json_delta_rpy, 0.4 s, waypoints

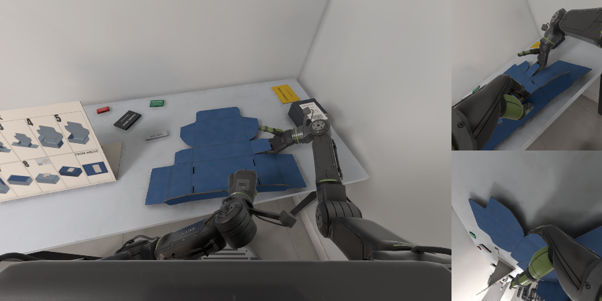R 540 -128 876, 9 99 8, 14 7 -99, 96, tips 15 -12 123, 21 106 124, 4 109 125, -12 106 122, -28 104 102. L 310 -79 897, 21 -18 -96, -97 9 -23, 0, tips 16 -40 124, 22 -53 125, 4 -50 124, -12 -48 121, -27 -49 109. Base. Head 0 55. Camera 94 -1 1417, 57 0 -82, 0 -100 0

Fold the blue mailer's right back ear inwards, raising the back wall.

{"right": {"position": {"x": -0.4, "y": 4.7, "z": 0.2}, "rotation": {"roll": 0.5, "pitch": -0.4, "yaw": 0.0}, "thumb": {"thumb_x": 0.0, "thumb_y": -0.1, "thumb_z": 0.0}, "index": {"index_x": -0.8, "index_y": -0.5, "index_z": 0.2}, "middle": {"middle_x": 0.0, "middle_y": -0.7, "middle_z": -0.2}, "ring": {"ring_x": 0.0, "ring_y": -0.1, "ring_z": -0.1}, "little": {"little_x": -0.8, "little_y": 2.0, "little_z": -1.5}}, "left": {"position": {"x": 0.2, "y": -0.6, "z": 0.2}, "rotation": {"roll": -0.1, "pitch": -0.1, "yaw": -0.2}, "thumb": {"thumb_x": -1.2, "thumb_y": -28.1, "thumb_z": -14.1}, "index": {"index_x": -3.0, "index_y": 22.2, "index_z": -12.0}, "middle": {"middle_x": 0.2, "middle_y": 4.5, "middle_z": -2.0}, "ring": {"ring_x": -0.5, "ring_y": 0.6, "ring_z": -0.2}, "little": {"little_x": 0.0, "little_y": 0.1, "little_z": 0.0}}, "base": {"forward": -0.1, "left": 0.0, "turn_left": 0.0}}
